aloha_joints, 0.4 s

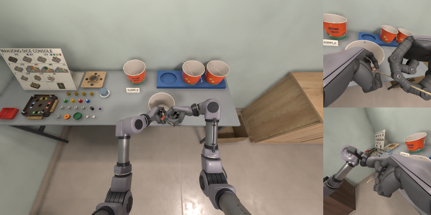R joints 20 -2 102 71 -107 9, 441 -33 1014, -63 60 -49, 69 72 0, 0, tips 15 42 109, 21 49 110, 5 44 64, -12 42 57, -28 40 52. L joints 7 -9 100 -153 72 -159, 498 -24 951, -7 -73 -67, -98 -6 17, 4, tips 16 -33 108, 22 -60 110, 5 -44 74, -11 -40 66, -27 -37 59. Torso joints 502. Base. Head 0 62. Camera 224 0 1596, 47 0 -88, 0 -100 0
[0.127, -0.153, 1.745, -2.662, 1.259, -2.769, 0.05, 0.016, -0.033, 0.108, 0.022, -0.060, 0.110, 0.005, -0.044, 0.074, -0.011, -0.040, 0.066, -0.027, -0.037, 0.059, 0.350, -0.036, 1.773, 1.232, -1.861, 0.157, 0.00, 0.015, 0.042, 0.109, 0.021, 0.049, 0.110, 0.005, 0.044, 0.064, -0.012, 0.042, 0.057, -0.028, 0.040, 0.052, 0.502, 0.000, 0.000, 0.000, 0.001, 1.083]

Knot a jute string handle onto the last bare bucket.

[0.125, -0.155, 1.745, -2.663, 1.257, -2.770, 0.00, 0.016, -0.037, 0.108, 0.022, -0.055, 0.110, 0.005, -0.044, 0.074, -0.012, -0.040, 0.065, -0.027, -0.037, 0.060, 0.350, -0.037, 1.773, 1.231, -1.860, 0.156, 0.00, 0.016, 0.047, 0.106, 0.021, 0.045, 0.107, 0.005, 0.044, 0.064, -0.012, 0.042, 0.057, -0.027, 0.039, 0.053, 0.502, 0.000, 0.000, 0.000, 0.002, 1.083]
